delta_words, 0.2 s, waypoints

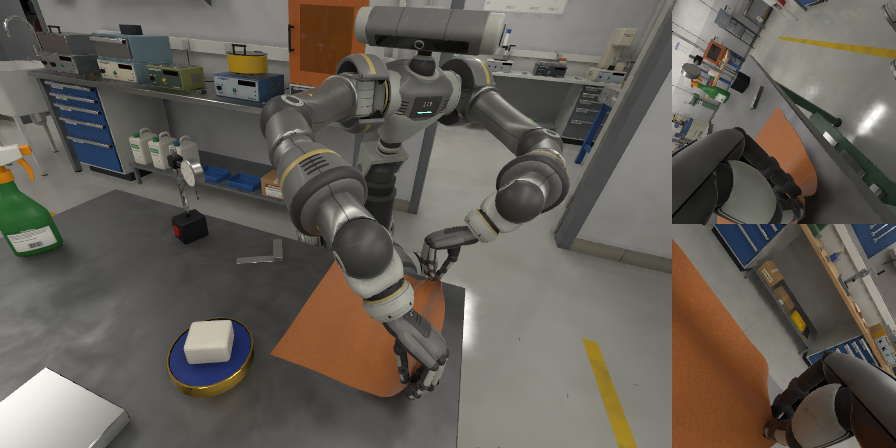R 129 406 253, -8 97 -22, 93 -1 -36, 0, tips 14 31 105, 18 43 106, 4 42 107, -11 39 102, -24 40 92. L 218 407 482, -13 96 -23, 93 4 -36, 0, tips 12 -28 105, 17 -41 105, 3 -41 106, -10 -38 102, -23 -40 92. Camera 453, 3 53 84, 100 -6 0

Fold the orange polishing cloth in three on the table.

R left 28 up 14 away 11 tipaway 0t501518493i499491496m500493496r500500500l500500500 L left 24 up 14 away 10 tipaway 0t501491498i500504499m501505497r500500500l500500500
